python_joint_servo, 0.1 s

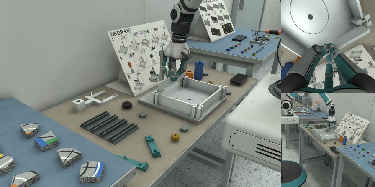R joints 25 27 112 5 38 -28, 524 -204 97, 7 2 -100, 100 -1 7, 8, tips 0 -6 148, 7 -2 151, 6 14 144, -6 13 144, -8 -2 147. Torso joints 625. Base. Camera 36 642 471, 56 -71 -42, -79 -62 0
arm.servo_j([0.440, 0.478, 1.947, 0.081, 0.662, -0.492])
arm.gripper.move(0.008)
arm.move_thumb(0.000, -0.006, 0.148)
arm.move_index(0.007, -0.002, 0.151)
arm.move_middle(0.006, 0.014, 0.144)
arm.move_ring(-0.006, 0.013, 0.144)
arm.move_little(-0.008, -0.002, 0.147)
torso.move(0.625)
base.move(0.000, 0.000, 0.000)

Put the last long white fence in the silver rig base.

arm.servo_j([0.440, 0.481, 1.949, 0.081, 0.657, -0.493])
arm.gripper.move(0.019)
arm.move_thumb(0.000, 0.021, 0.127)
arm.move_index(-0.035, 0.011, 0.116)
arm.move_middle(-0.009, -0.013, 0.121)
arm.move_ring(0.009, -0.013, 0.121)
arm.move_little(0.024, 0.008, 0.117)
